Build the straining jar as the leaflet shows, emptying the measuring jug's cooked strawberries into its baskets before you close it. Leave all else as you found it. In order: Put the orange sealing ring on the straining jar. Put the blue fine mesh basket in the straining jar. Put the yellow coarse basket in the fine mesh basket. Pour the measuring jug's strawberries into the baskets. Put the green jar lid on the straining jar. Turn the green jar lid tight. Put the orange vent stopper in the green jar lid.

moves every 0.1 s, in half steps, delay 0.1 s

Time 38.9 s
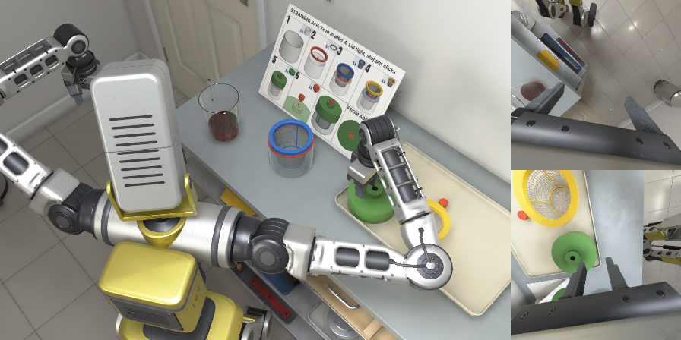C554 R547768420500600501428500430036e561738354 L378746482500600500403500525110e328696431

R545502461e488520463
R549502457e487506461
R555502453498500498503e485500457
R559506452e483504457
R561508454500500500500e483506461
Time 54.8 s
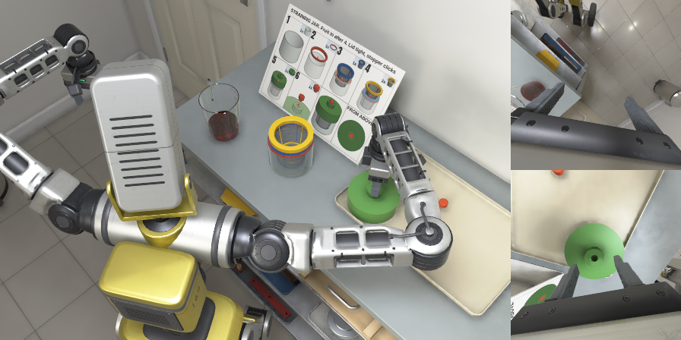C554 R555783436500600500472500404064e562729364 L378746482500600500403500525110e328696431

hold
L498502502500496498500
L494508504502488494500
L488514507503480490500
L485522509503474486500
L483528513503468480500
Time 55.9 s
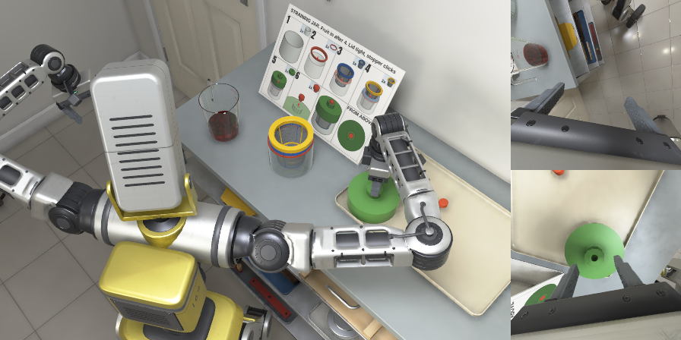C554 R555783436500600500472500404064e562729364 L373759487529595509408530475110e316713426

L517558515489446457500e473592478
L529560516485446453500
L539560519481446453500
L547560523477446452500e501610490
L554560528475446450500e512616495
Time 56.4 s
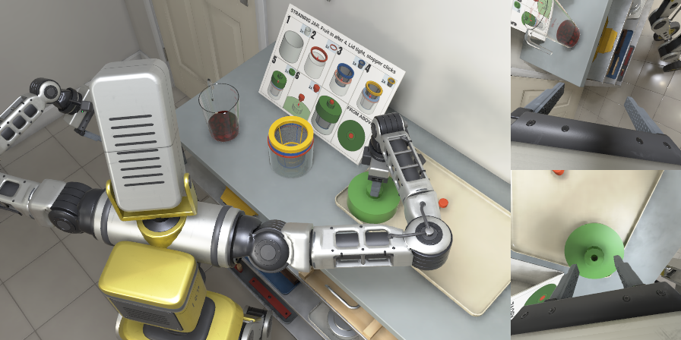C554 R555783436500600500472500404064e562729364 L380775492559579519451553431110e310738421

L564558532473448450500e524614502
L572556531471454452500e532604504
L582550527471460454500e542596509
L589540522471464456500e546588509
L593528516473470458500
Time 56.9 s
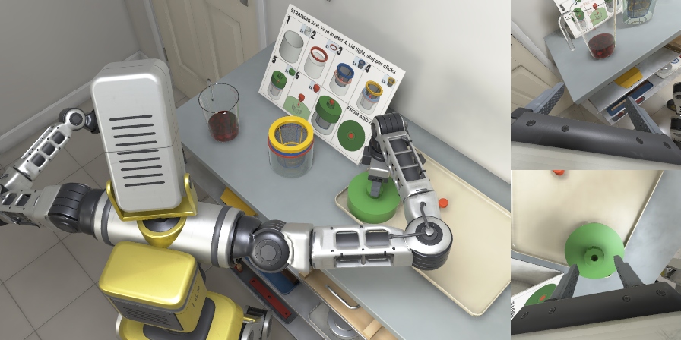C554 R555783436500600500472500404064e562729364 L399790499578554531508540409110e317767422

L594518510475476460500
L590510504476482464500
L582504499478488469500
L572498499482490473500
L560494496487494477500
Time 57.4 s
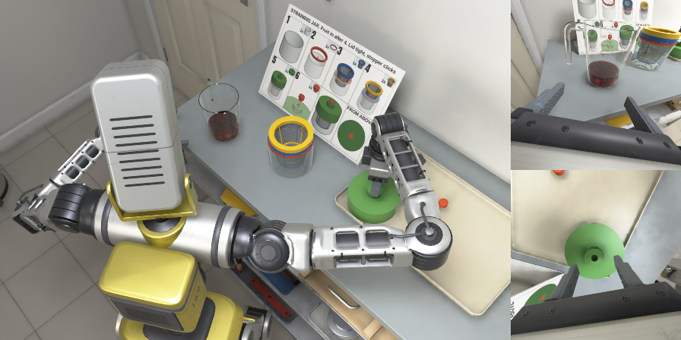C554 R555783436500600500472500404064e562729364 L424793501587534535534511406110e331785425

L546494495491496483500
L530496498493498490500e516508505
L514498499
L504500498
hold
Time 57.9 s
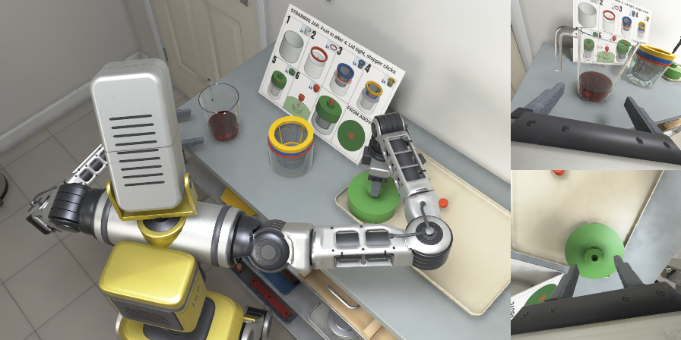C554 R555783436500600500472500404064e562729364 L433792500590526536537500407110e337789427

hold
hold
L504502502
L508504505
L516504507
L519504509
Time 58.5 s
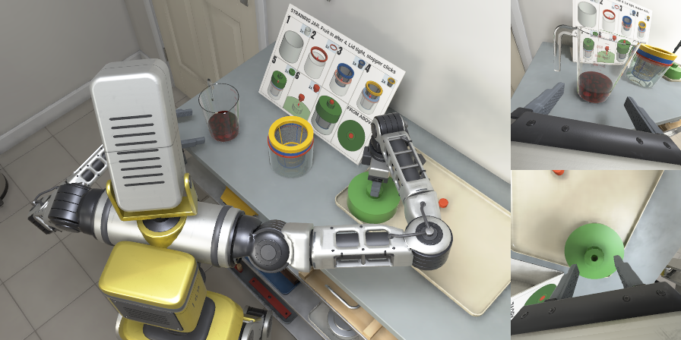C554 R555783436500600500472500404064e562729364 L434792501590526536537500407110e338790427

L523504510
L525508512
L529510512
L531510512
L529508512
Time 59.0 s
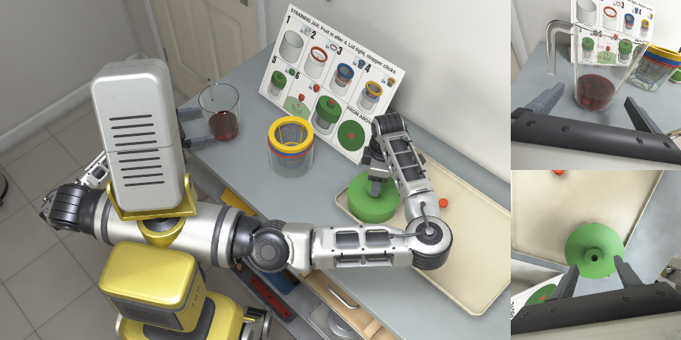C554 R555783436500600500472500404064e562729364 L441794504590526536537501407110e344792431

L527508512
L527506510
L527508510
L529506510
L527508512
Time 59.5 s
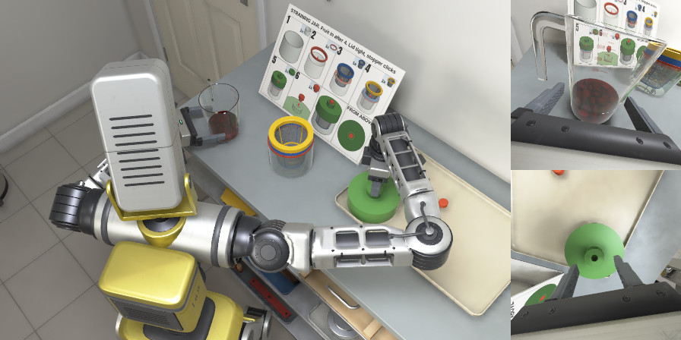C554 R555783436500600500472500404064e562729364 L449796507590526536537501407110e351794434

L525508512
L521508509
L518506505
L514502503
hold
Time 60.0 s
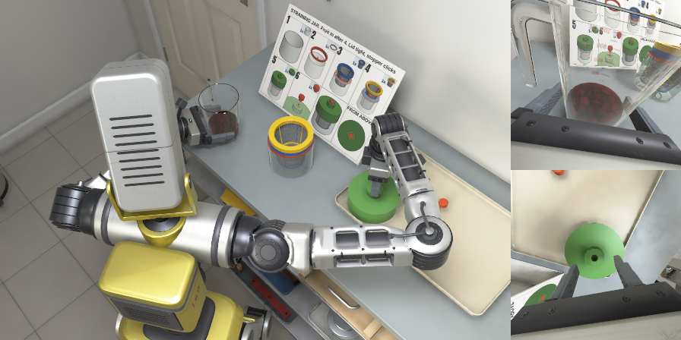C554 R555783436500600500472500404064e562729364 L455798509590526536537501407110e357795437

hold
hold
L500500500500500500475
hold
hold
hold
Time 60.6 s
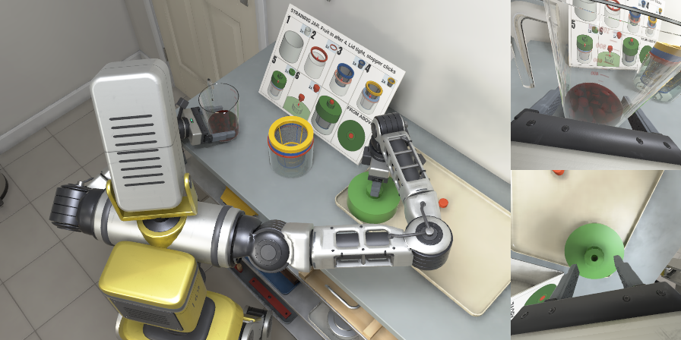C554 R555783436500600500472500404064e562729364 L456798509590526536537500407100e358795437

hold
hold
hold
hold
hold
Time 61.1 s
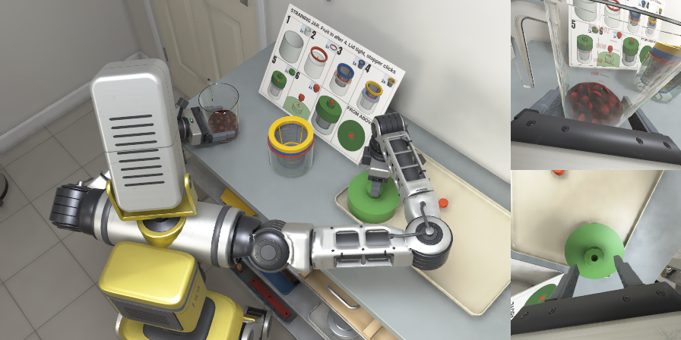C554 R555783436500600500472500404064e562729364 L456798509590526536537500407100e358795437

L500496500
L500492498
L500486498
L500480500
L500478500
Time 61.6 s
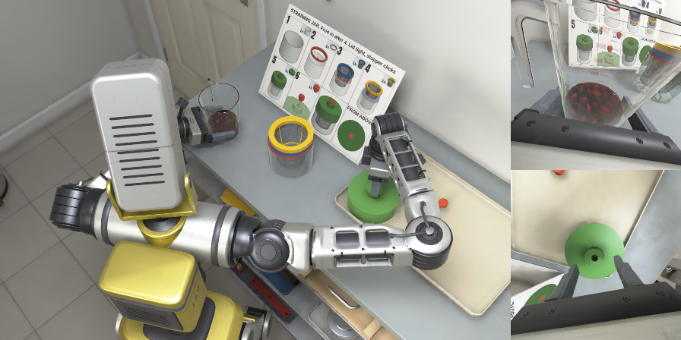C554 R555783436500600500472500404064e562729364 L456797509590527535537500407100e357795438

L500474498
L500474496
L500476496
L500478496500500498500
L500478498
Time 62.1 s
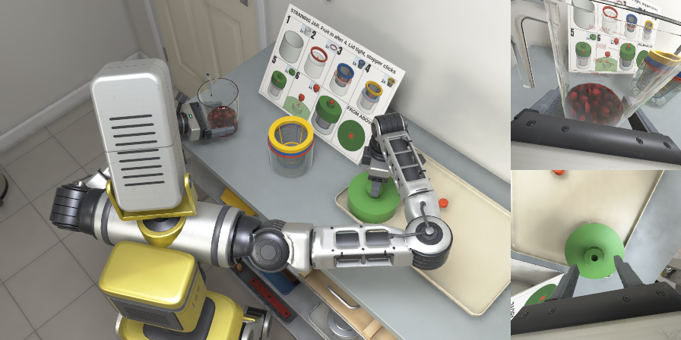C554 R555783436500600500472500404064e562729364 L456792508590527536537500407100e357794439

L500484498
L500486498
hold
hold
hold
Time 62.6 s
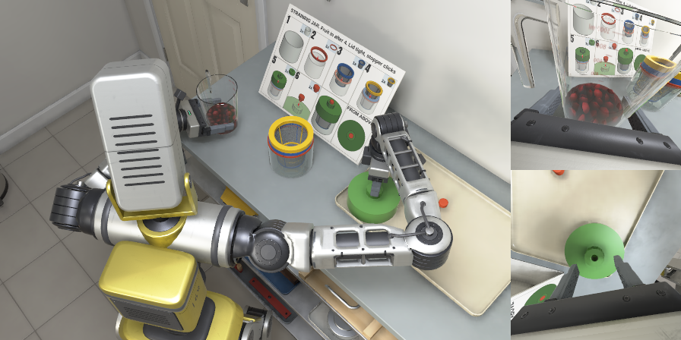C554 R555783436500600500472500404064e562729364 L456788508590526536537500407100e357793440

hold
hold
hold
L502498500
L502498500502500500500
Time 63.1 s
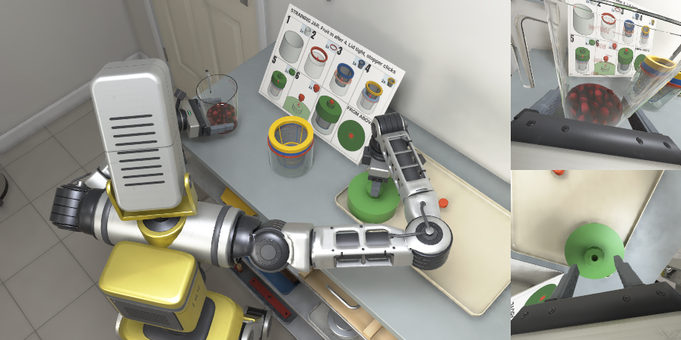C554 R555783436500600500472500404064e562729364 L456788508590526536537500407100e357793440

L504496500
L506494498504500500500
L508492499506500502500
L508492499506500502500
L510490501506500502500
